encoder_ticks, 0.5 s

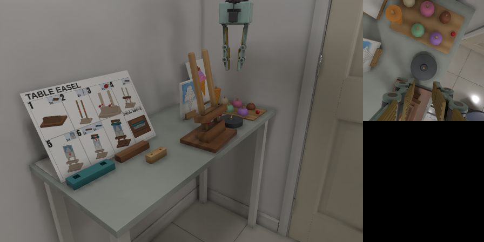R joints 32 43 81 0 56 41, 782 -471 277, -1 1 -100, -96 -28 1, 36. Torso joints 173. Camera 254 526 486, 59 -71 -39, -78 -63 -2
2413,2540,2971,2049,2691,2519,36,173

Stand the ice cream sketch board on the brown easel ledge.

2373,2619,2802,2047,2771,2736,36,173
